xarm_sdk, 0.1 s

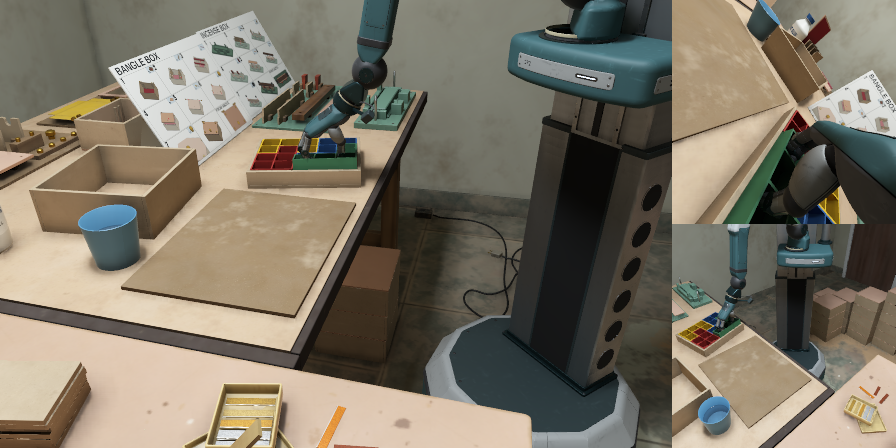R 425 -350 56, -12 -12 -99, 85 -52 -4, 50, tips 16 13 124, 21 78 126, 4 78 126. Base. Camera 982 706 555, -42 -76 -49, -87 50 -3
arm.set_servo_cartesian([424.8, -349.8, 55.6, -177.4, 9.5, 59.1])
arm.set_gripper_position(440)
arm.move_thumb(15.7, 13.3, 124.5)
arm.move_index(21.0, 77.9, 125.6)
arm.move_middle(4.1, 78.1, 126.0)
base.move(0.0, 0.0, 0.0)

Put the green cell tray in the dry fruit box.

arm.set_servo_cartesian([424.8, -349.7, 55.5, -177.4, 9.5, 59.0])
arm.set_gripper_position(307)
arm.move_thumb(15.9, 18.1, 124.2)
arm.move_index(20.9, 74.5, 125.3)
arm.move_middle(4.1, 75.4, 125.6)
